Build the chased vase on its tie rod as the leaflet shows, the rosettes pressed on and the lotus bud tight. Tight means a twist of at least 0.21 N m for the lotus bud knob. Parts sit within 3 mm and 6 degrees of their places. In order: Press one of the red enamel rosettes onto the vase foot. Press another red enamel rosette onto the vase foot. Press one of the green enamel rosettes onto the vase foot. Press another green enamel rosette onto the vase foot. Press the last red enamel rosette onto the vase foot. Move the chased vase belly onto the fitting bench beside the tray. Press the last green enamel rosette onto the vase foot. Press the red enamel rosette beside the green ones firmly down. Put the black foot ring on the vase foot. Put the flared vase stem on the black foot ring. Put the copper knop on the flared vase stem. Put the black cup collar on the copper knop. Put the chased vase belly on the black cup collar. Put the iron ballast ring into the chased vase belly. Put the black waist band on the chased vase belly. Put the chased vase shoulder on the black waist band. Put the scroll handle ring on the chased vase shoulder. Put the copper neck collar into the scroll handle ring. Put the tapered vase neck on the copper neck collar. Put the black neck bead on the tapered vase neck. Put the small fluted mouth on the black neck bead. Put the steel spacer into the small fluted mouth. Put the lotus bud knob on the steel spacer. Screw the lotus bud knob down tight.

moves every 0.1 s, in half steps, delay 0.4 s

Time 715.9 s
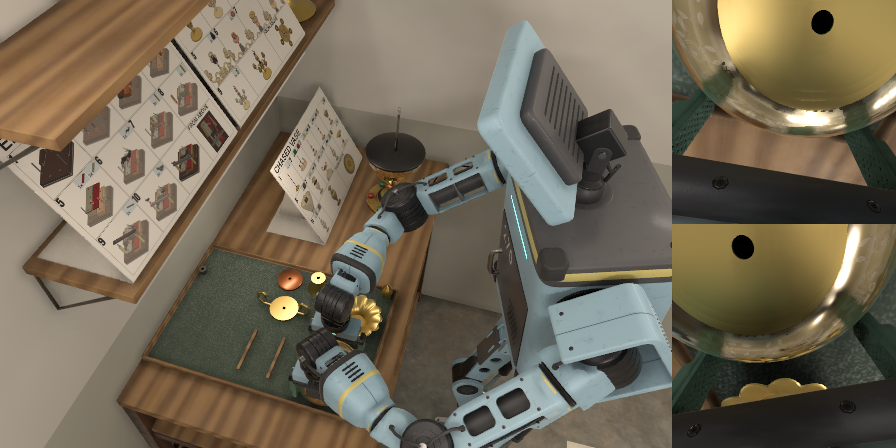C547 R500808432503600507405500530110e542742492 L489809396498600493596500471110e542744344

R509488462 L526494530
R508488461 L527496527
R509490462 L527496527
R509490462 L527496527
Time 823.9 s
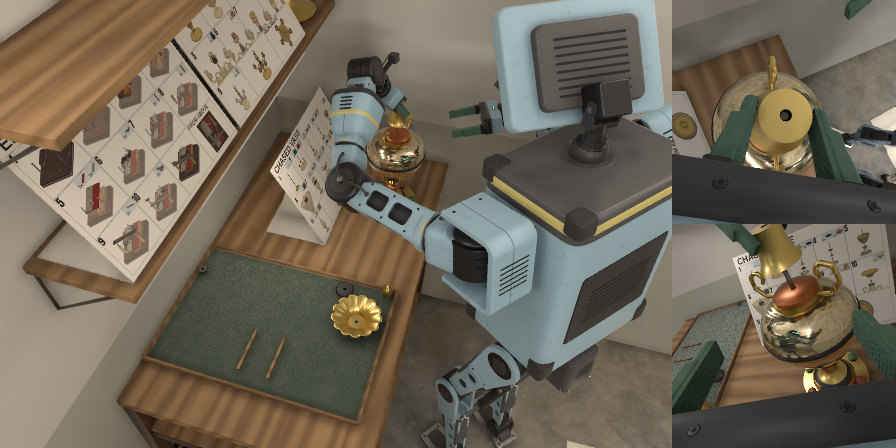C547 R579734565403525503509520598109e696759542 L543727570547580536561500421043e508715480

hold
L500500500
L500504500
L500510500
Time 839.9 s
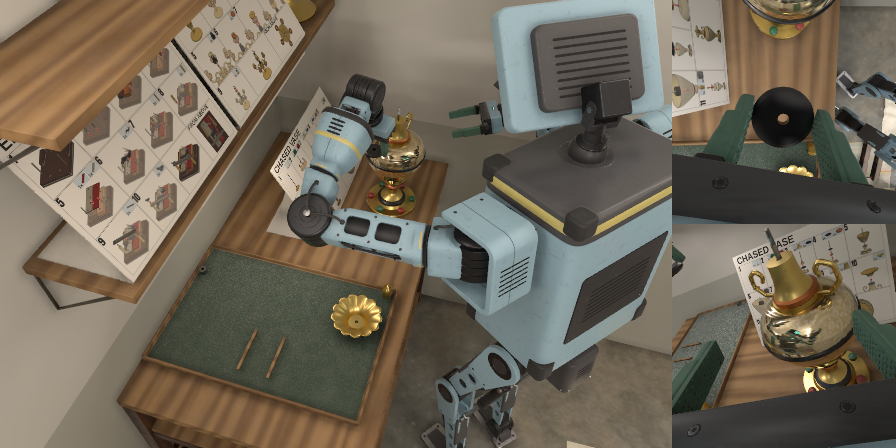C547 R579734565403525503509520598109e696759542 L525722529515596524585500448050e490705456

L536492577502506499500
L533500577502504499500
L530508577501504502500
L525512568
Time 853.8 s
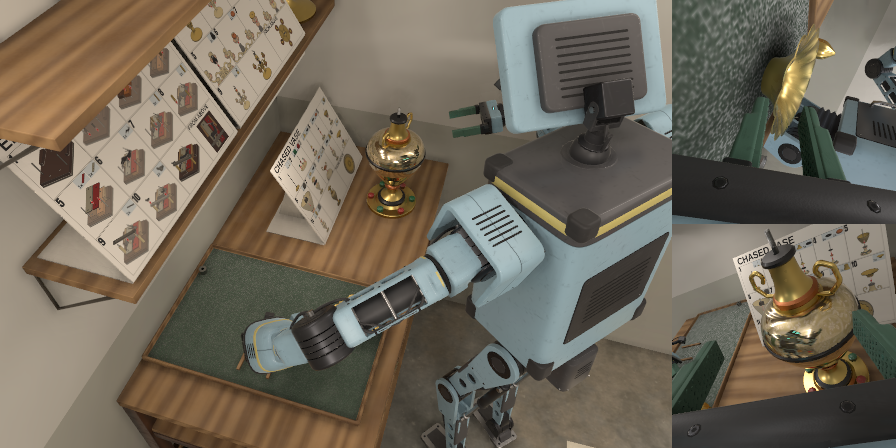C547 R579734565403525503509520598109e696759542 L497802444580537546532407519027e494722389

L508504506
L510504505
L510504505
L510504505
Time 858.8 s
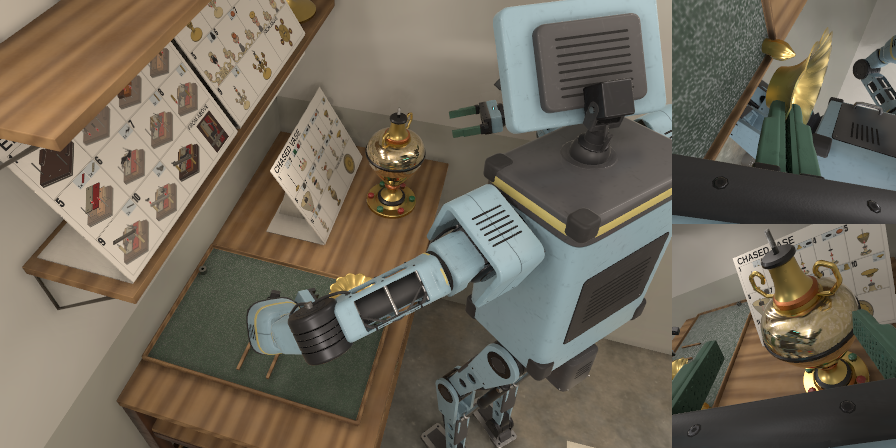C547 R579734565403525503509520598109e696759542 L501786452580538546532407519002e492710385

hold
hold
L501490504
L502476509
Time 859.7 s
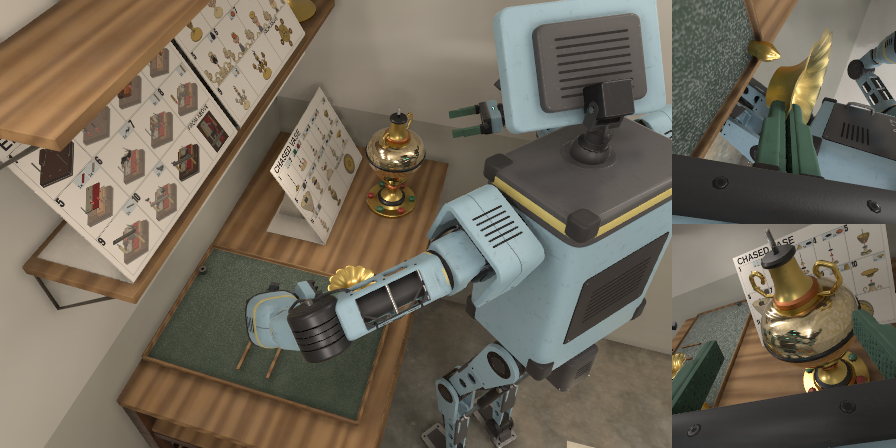C547 R579734565403525503509520598109e696759542 L501779454580537546532407519002e492706384

L505428539501500502500
L504432541501500502500
L507436544
L508438546503500500500
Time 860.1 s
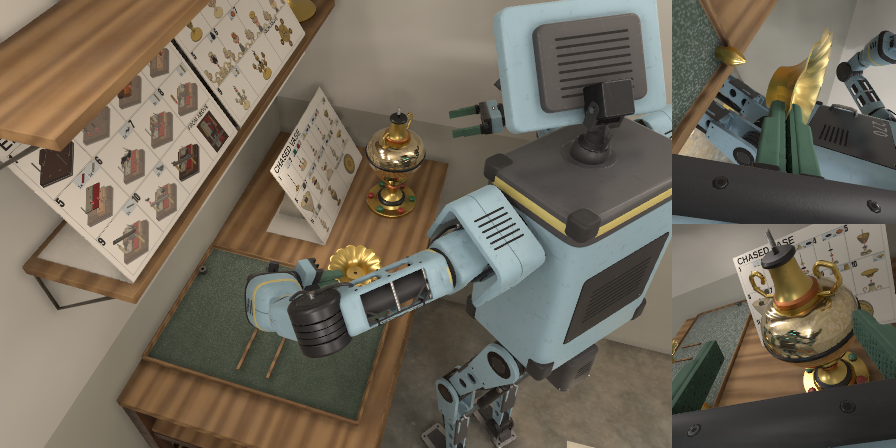C547 R579734565403525503509520598109e696759542 L502764461579538548533408518002e493699382

L510438550
L511438552
L512438553
L514438555
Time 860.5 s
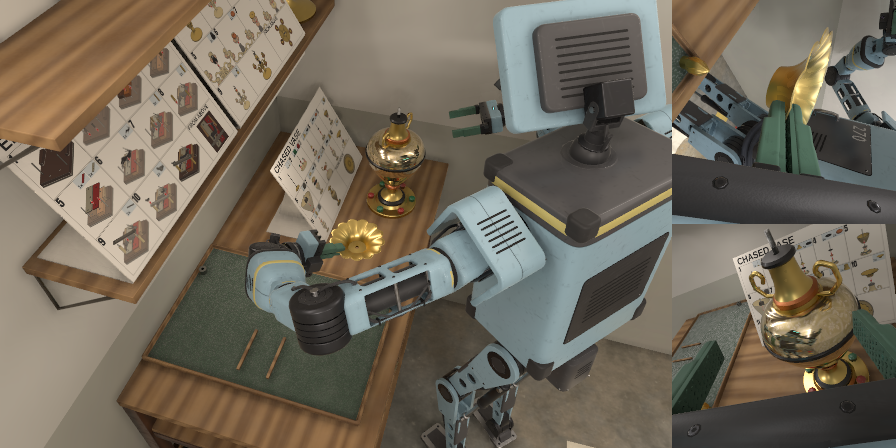C547 R579734565403525503509520598109e696759542 L503750471579539548535408518002e493697382

L515442559
L514444562
L516448563e483542547
L517452562
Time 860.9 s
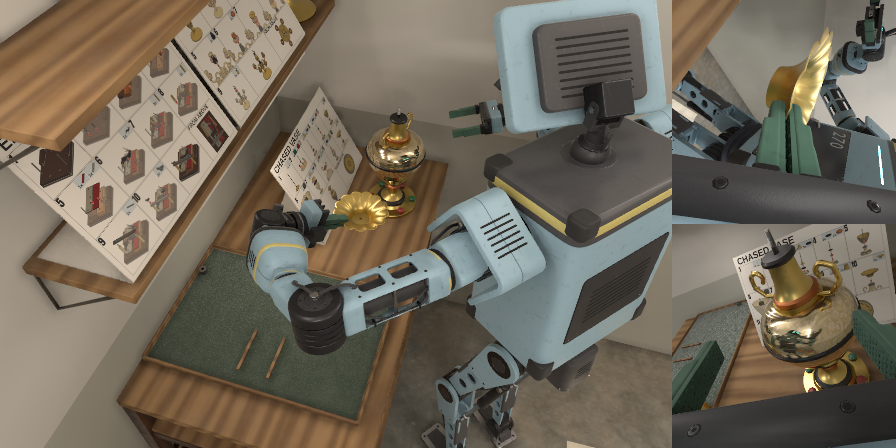C547 R579734565403526503509520598109e696759542 L506737482579539548535408518002e491702386

L519456564
L519456564
L518466566
L521468569
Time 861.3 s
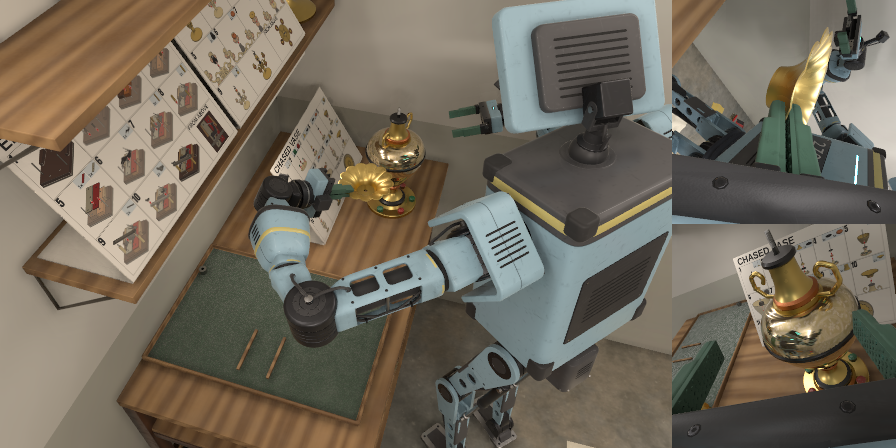C547 R579735565403526503509520597109e695760542 L509726496579539547535408518002e488712396

L524468570
L525470571
L527472573
L528476574
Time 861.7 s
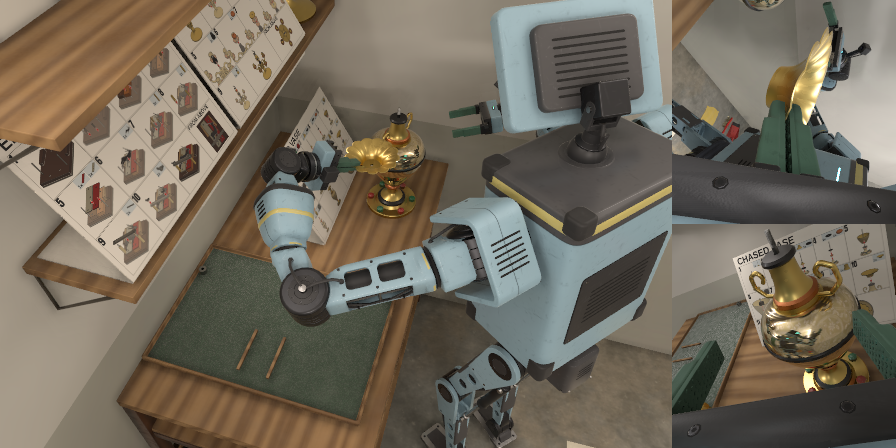C547 R579734565403526503509520598109e695759542 L514718511579539548535408518002e485718412

L531478574
L531482574e511490573
L529484573
L527490573
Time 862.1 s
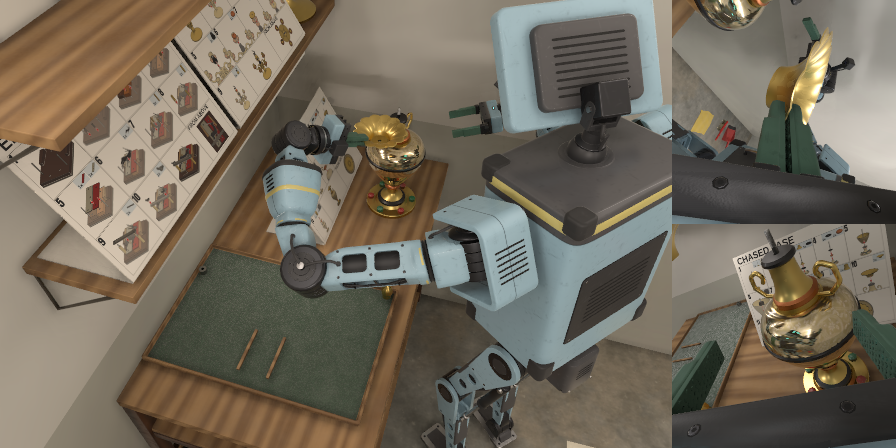C547 R579734565403526503509520598109e695759542 L519712527579539548535408518002e485720430

L528502574
L528504574
L528508571
L523514562
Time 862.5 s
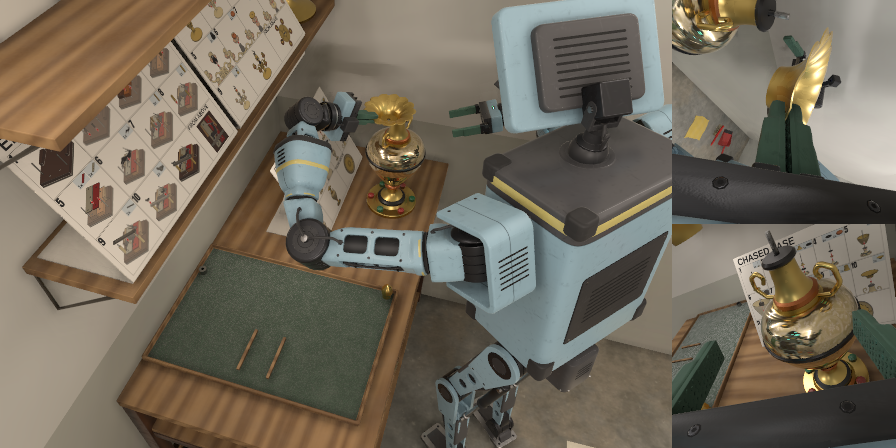C547 R579734565403526503509520598109e696759542 L526709543579539547535408518002e488718446

L519518552
L513516536
L509514522
L504508510
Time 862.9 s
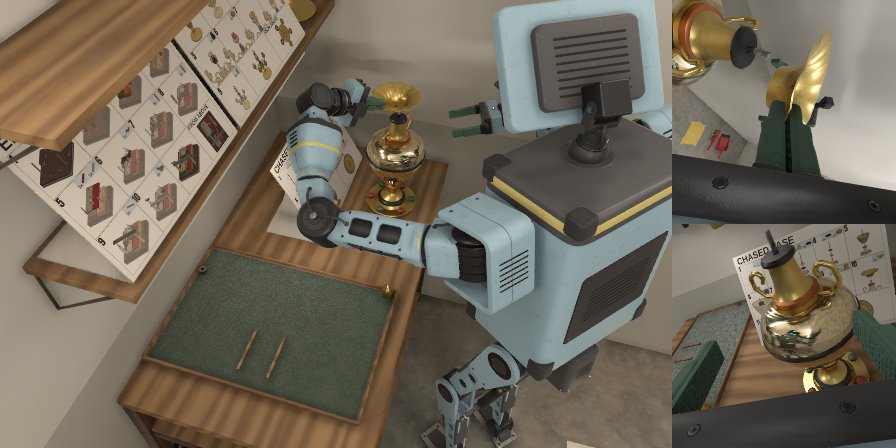C547 R579734565403526503509520598109e696759542 L531711558579539548535408517002e494718460

hold
hold
hold
L500502500
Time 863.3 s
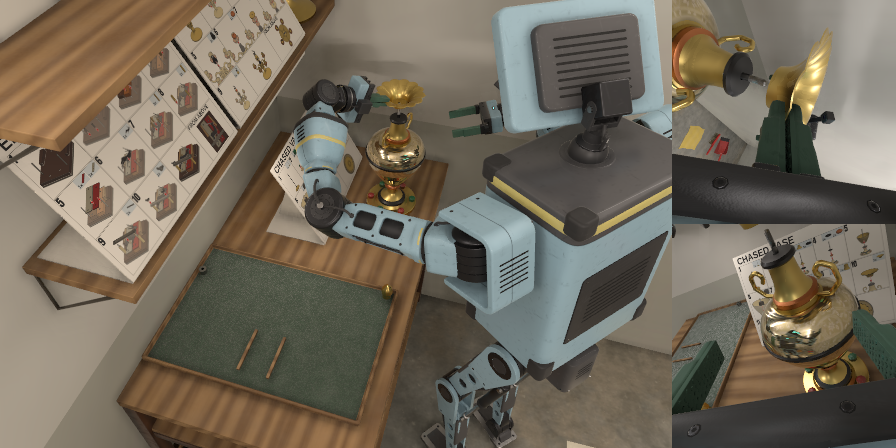C547 R579734565403525503509520598109e696759542 L534714564579539548535408517002e497719465

hold
L502502499
L502502499
L502504499
L502504499
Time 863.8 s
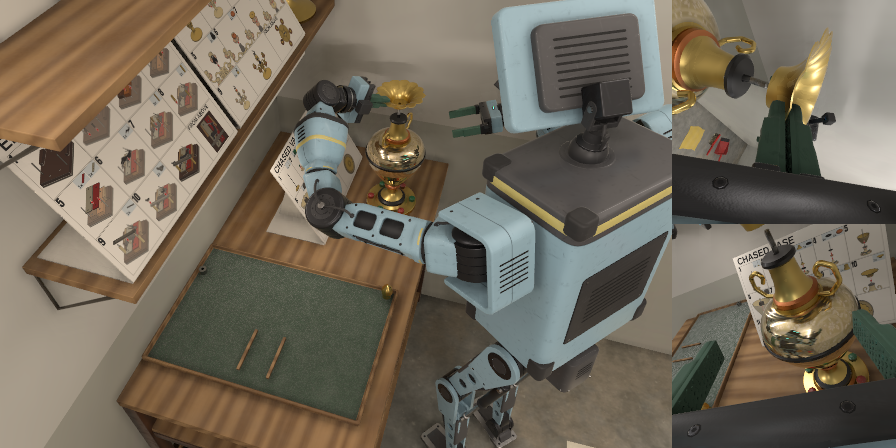C547 R579734565403525503509520598109e696759542 L534714564579539548535408517002e497719465

hold
L500502500
hold
hold
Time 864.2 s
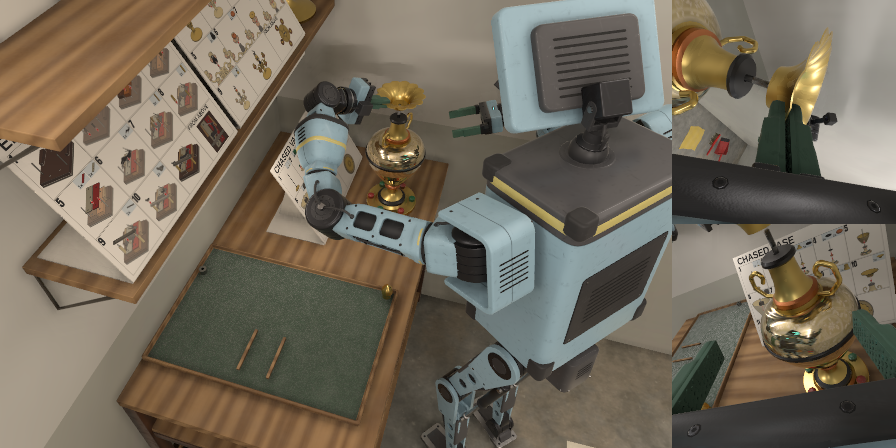C547 R579734565403525503509520598109e696759542 L534715564579539548535408517002e497719464

hold
L502500499
L502502499
hold
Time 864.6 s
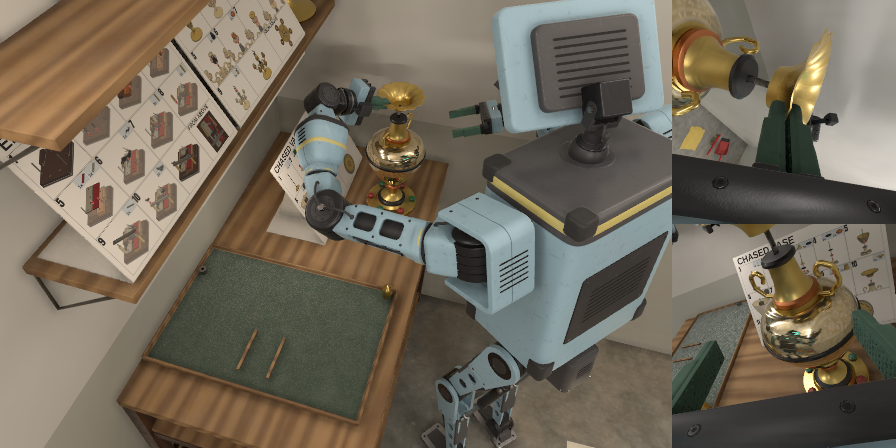C547 R579734565403525503509520598109e696759542 L534716564579539548535408517002e497720464

L500502500
L500504500
L500504500
L500504500
hold
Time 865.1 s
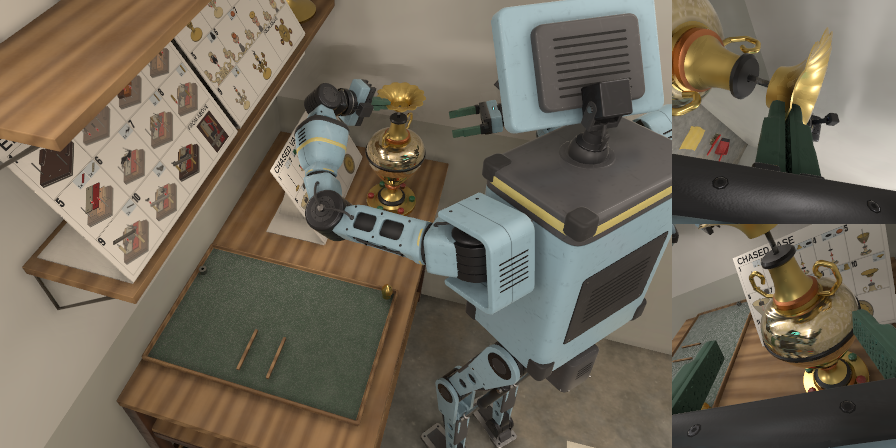C547 R579734565403525503509520598109e696759542 L534716564579539548535408517002e497720464

L502502499
L502504499
L500506500
L500500500
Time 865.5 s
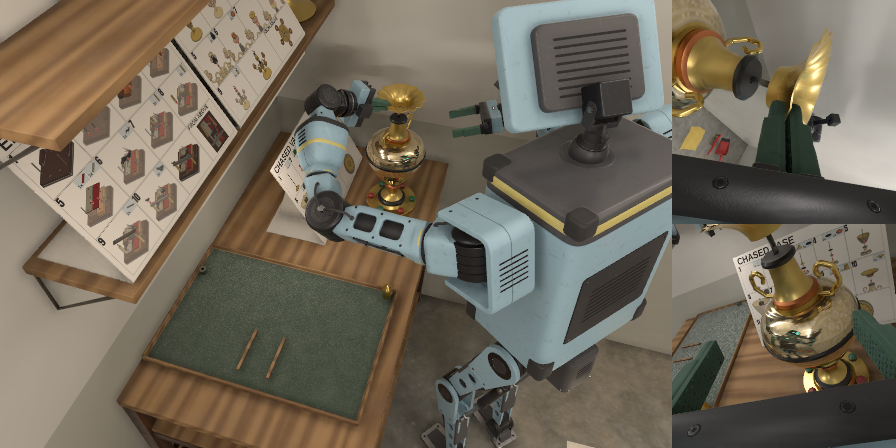C547 R579734565403525503509520598109e696759542 L534717564579539548535408517002e497720464

hold
hold
hold
hold
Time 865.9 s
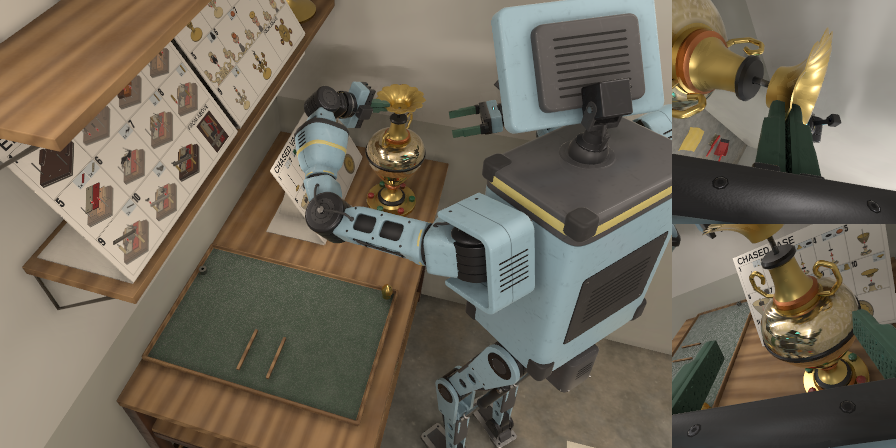C547 R579734565403526503509520598109e696759542 L534718564579539548535408518002e497721464

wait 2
L502500499
L502502499
L502506499
L502506499
L502506499
L502506499
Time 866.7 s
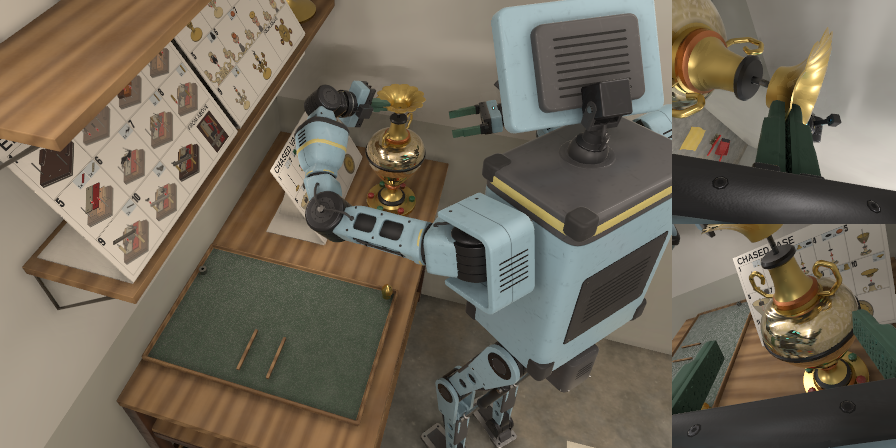C547 R579734565403525503509520598109e696759542 L534717564579539548535408517002e497721464

L502510499
L502510499
L502510499
L500510500
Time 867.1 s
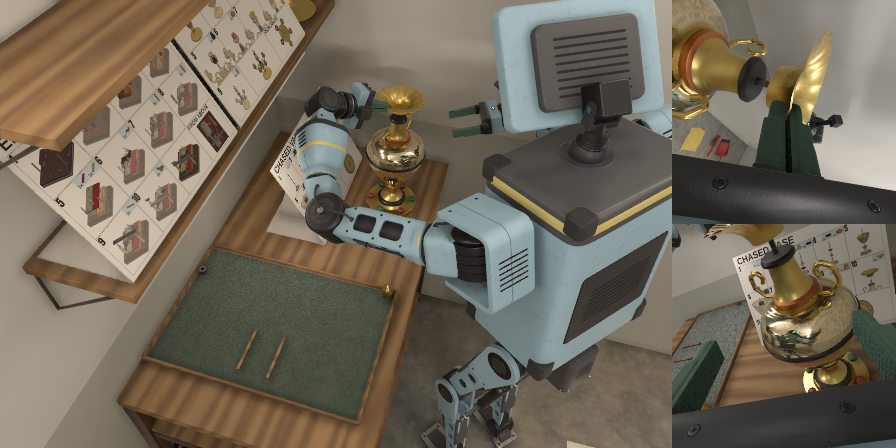C547 R579734565403526503509520598109e696759542 L534719564579539548535408517002e497722464

L500512500
L502510499
L502508499
L500506500
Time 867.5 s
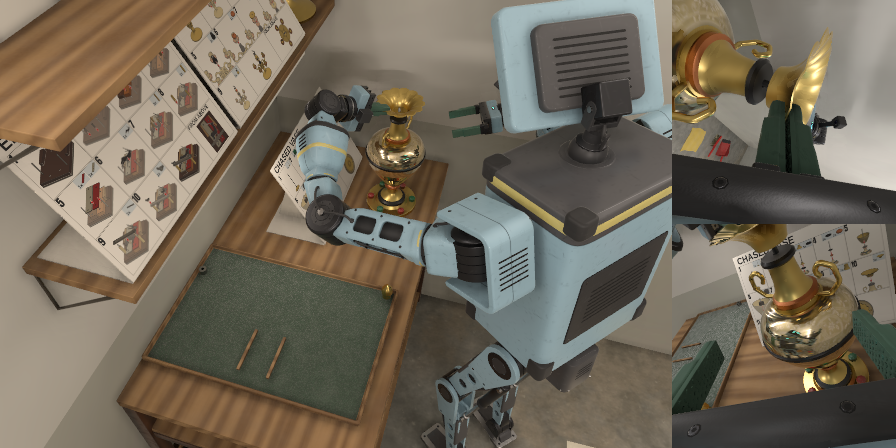C547 R579734565403526503509520598109e696759542 L534721564579539548535408517002e497723463

hold
hold
hold
hold
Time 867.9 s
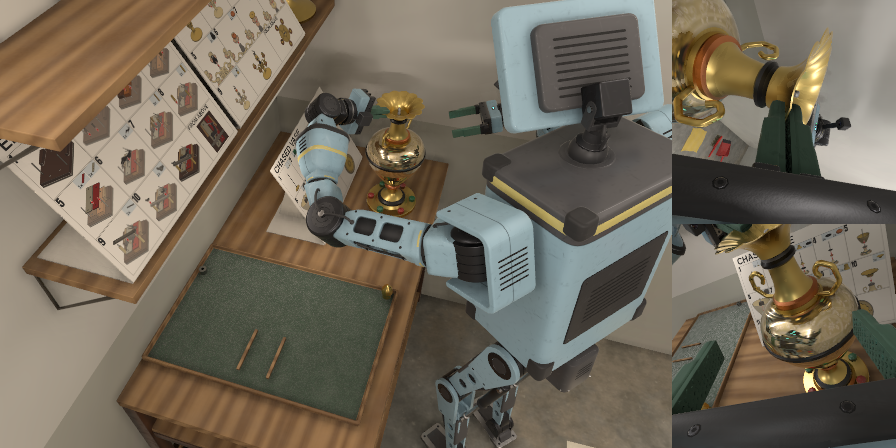C547 R579734565403526503509520598109e696759542 L534724564579539548535408517002e498724463

L502500499
hold
L500502500
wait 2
L502500499
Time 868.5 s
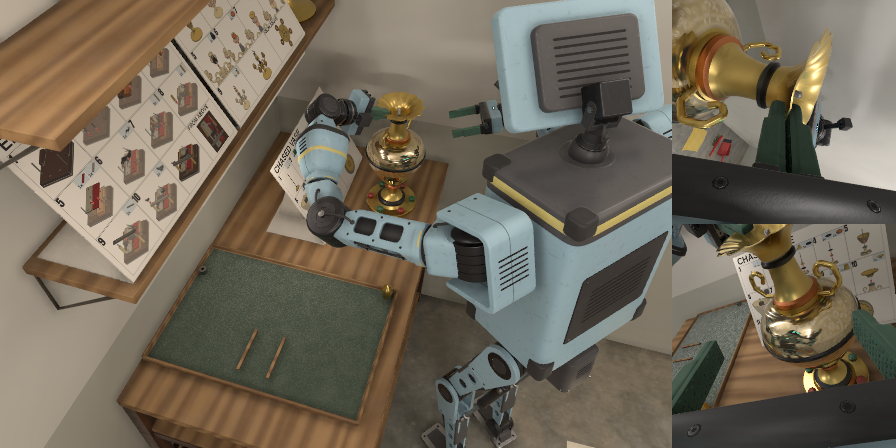C547 R579734565403525503509520598109e696759542 L534724564579539548535408517002e498724463

L502502499
hold
hold
hold
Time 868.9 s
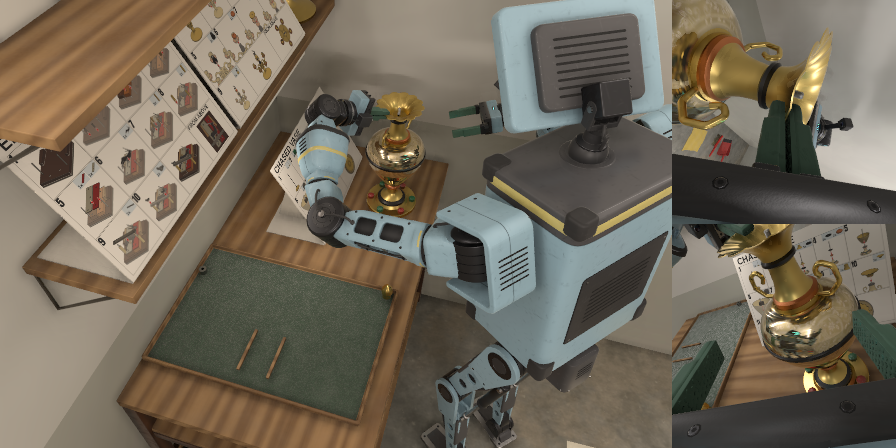C547 R579734565403526503509520598109e696759542 L534724564579539548535408517002e498724463

hold
L500504500498500501514
L500502500498500501507
L500500500
hold
